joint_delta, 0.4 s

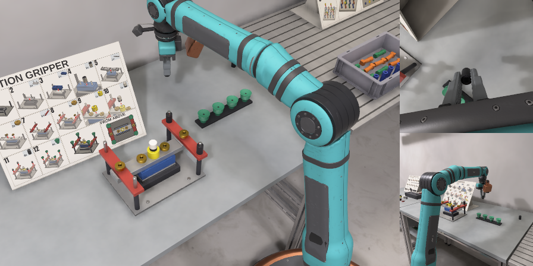R joints -6 11 82 -1 87 126, 770 66 155, 0 -1 -100, 86 -50 1, 17. Base. Camera -172 697 1031, 54 -45 -72, -60 -80 4

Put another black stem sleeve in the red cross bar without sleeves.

R410468516507518585495
